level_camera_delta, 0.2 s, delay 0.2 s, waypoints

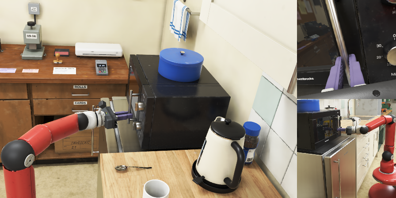R -10 744 1215, 92 0 40, 40 0 -92, 12. Camera 1698, 5 47 88, 99 -10 0

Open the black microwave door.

R488500498500500500489
